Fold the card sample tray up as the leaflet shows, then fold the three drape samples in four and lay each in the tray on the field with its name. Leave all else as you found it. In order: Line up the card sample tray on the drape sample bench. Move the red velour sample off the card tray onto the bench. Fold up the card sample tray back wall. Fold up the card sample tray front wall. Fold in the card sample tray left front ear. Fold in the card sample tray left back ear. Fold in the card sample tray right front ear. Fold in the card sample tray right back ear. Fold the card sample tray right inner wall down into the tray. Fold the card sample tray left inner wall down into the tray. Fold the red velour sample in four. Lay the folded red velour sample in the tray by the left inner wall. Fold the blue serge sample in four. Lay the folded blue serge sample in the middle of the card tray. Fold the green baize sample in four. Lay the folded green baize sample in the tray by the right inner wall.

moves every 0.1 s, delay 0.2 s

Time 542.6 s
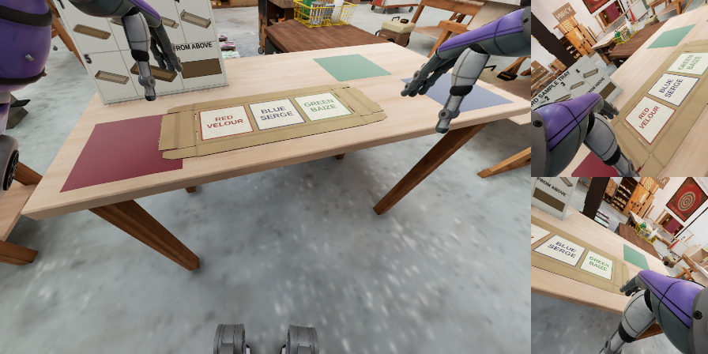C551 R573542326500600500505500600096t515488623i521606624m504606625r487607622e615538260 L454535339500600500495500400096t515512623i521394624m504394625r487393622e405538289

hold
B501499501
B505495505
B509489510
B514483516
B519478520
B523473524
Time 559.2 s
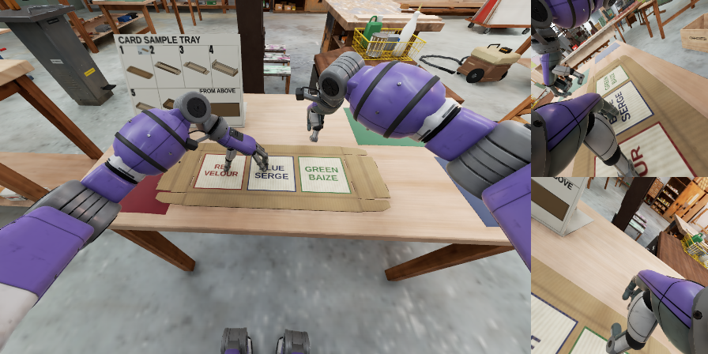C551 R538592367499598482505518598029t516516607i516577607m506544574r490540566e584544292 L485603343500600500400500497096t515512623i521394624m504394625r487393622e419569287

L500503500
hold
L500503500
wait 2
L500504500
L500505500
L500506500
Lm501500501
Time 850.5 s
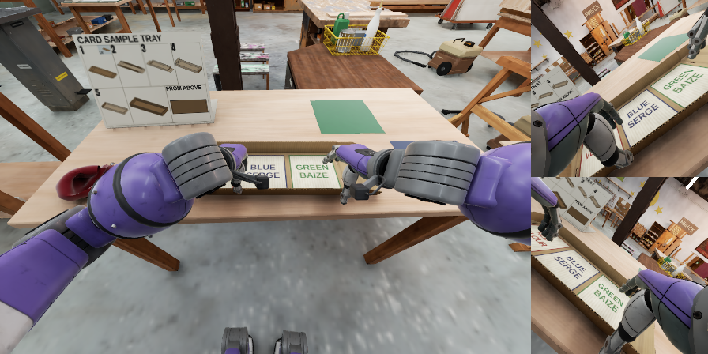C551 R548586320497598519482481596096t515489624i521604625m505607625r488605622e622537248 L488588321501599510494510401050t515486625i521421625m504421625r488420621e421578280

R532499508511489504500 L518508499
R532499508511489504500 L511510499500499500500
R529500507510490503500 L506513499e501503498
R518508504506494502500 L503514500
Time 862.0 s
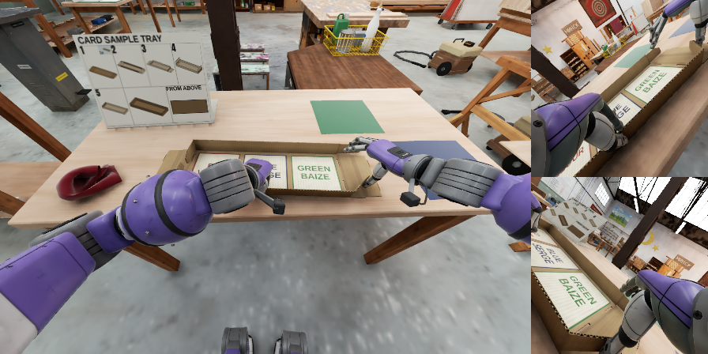C551 R567594337484591539466458584096t515490623i521604625m504605625r488605622e624537240 L499600321503599511471511405000t516460624i521447626m504449625r489454619e420579278

R483501517t500503500
R482500513t500504501e494505519
R480500509
R478499505
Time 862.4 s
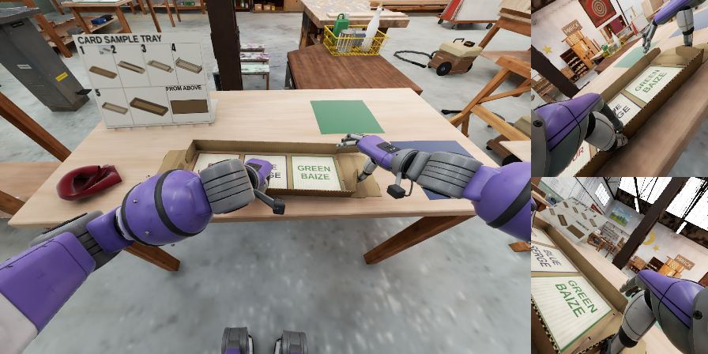C551 R562594342484591539466458584096t515492623i521604625m504605625r488605622e622540245 L499600320503599511471511405000t516460624i521447626m504449625r489454619e420579278

R477500500
R477500496
R477501492t501501500
R480500490
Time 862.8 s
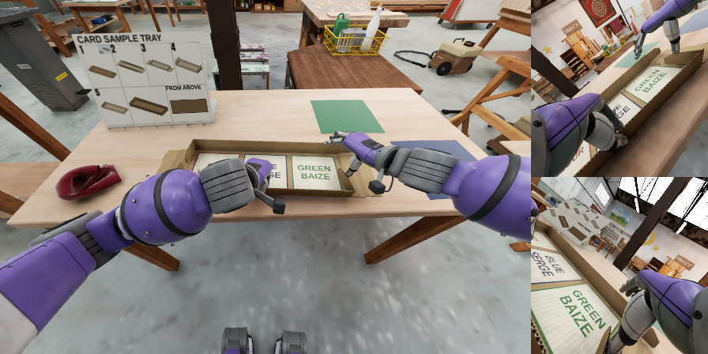C551 R552594342485591539466458584095t515494624i521604625m504605625r488605622e619543252 L499599320503599511471511405000t516460624i521447626m504449625r489454619e420579278

R483500487
R485500485t501500500
R491500489
Rt502499500
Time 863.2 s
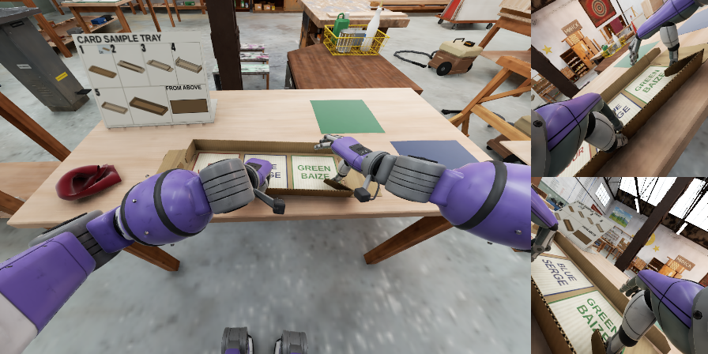C551 R544594337485591539466458584094t515495624i521604625m504605625r488605622e619546252 L499599320503599511471511405000t516460624i521447626m504449625r489454619e420579278

hold
R500501501
hold
hold
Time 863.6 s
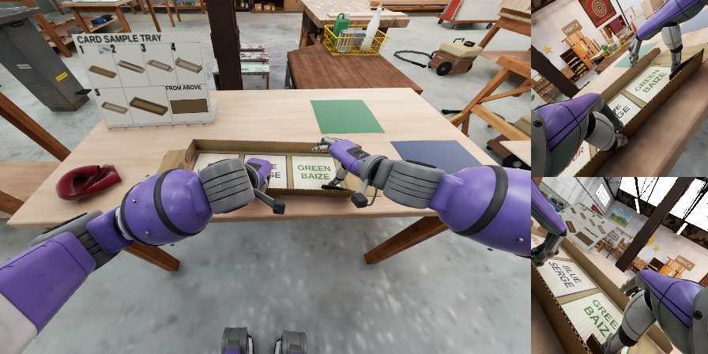C551 R543594336484591539466458584095t516494624i521604625m504605625r488605622e619546252 L499599320503599511471511405000t516460624i521447626m504449625r489454619e420579278

hold
Rt499500500
hold
hold
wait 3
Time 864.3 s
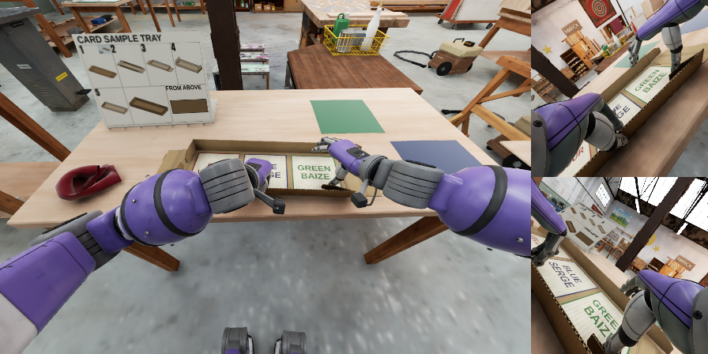C551 R543594336484591539466458584095t515494624i521604625m504605625r488605622e619546252 L499599320503599511471511405000t516460624i521447626m504449625r489454619e420579278

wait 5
R499500498t501499500
R498501497
R498501497
hold
hold
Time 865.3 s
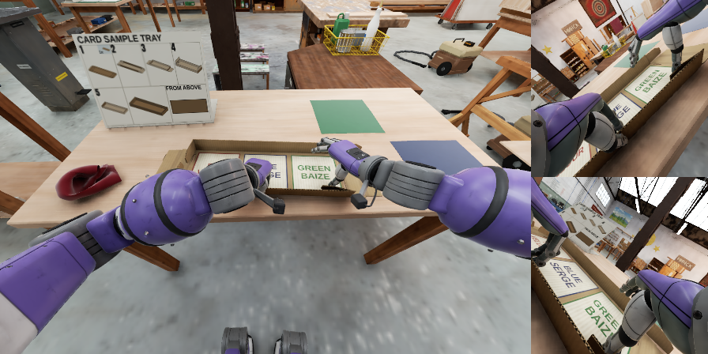C551 R543594335485591539466458584096t516494624i521604625m504605625r488605622e619546252 L499599320503599511471511405000t516460624i521447626m504449625r489454619e420579279

hold
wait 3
R510500512 Lt495471486m501502499r500502499
R522500523t500500499
R531500524t499498500
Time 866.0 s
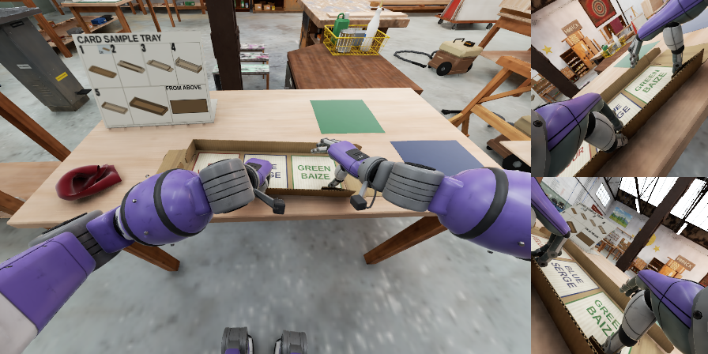C551 R543594335484591539466458584096t516494624i521604625m504605625r488605622e619546252 L499599320504599511471511405000t516460624i521447626m504449625r489454619e420579278

R534499516t499496500
R533493508500499500500
R529487505500498500500
R520486515500494500500e502479503
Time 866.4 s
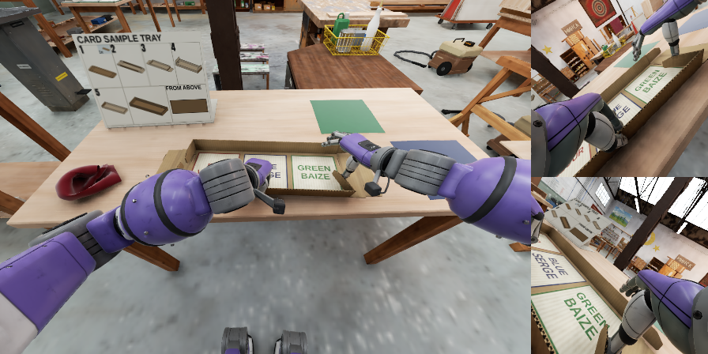C551 R556593343484591539466458584096t515490624i521604625m504605625r488605622e621541249 L499599320504599511472511405000t515460624i521447626m505449625r488454619e420579278

R511488526499491500500
R506490527500492500500
R504493518500495500500
R503496513500496500500
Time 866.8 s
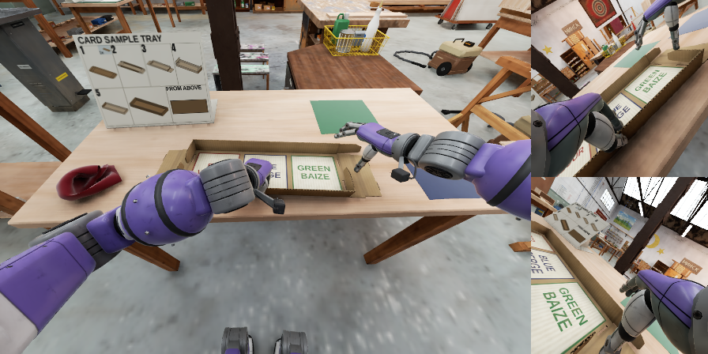C551 R563588350481591537458458581096t515490624i521604625m504605625r488605622e620533254 L499600320503599511472511405000t515460624i521447625m505449625r488453619e420579278

R505495513500497500500
R505496514500497500500 Lt496471486m500501500
R505495518500495499500
R504495526500492500500
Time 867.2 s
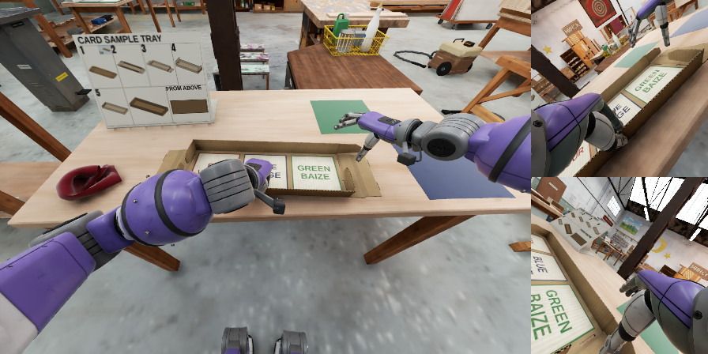C551 R565586356479591536454458578096t515490624i521604625m504605625r488605622e618527259 L499600320504599511472511405000t515460624i521447625m505449625r488453619e420579278

R503495533500491500500
R501498537500491500500
R500501537500492500500
R499505534500493501500
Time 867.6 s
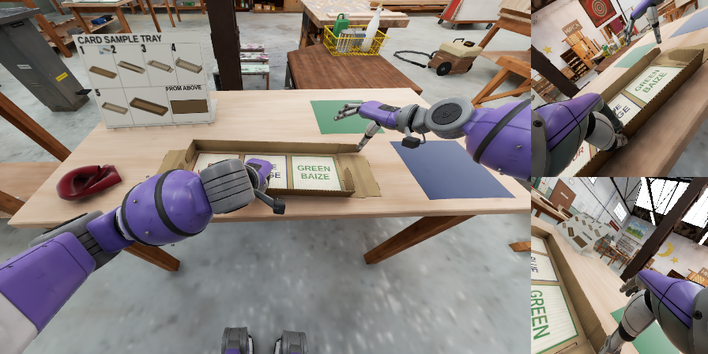C551 R566584367476591534446458573096t515490624i521604625m504605625r488605622e613537267 L499599320503599511472511405000t515460624i521447626m505448625r488453619e420579278

R499509527501495500500
R499515515
R500519505500499500500e492508506
R501522501500500500500e495508502
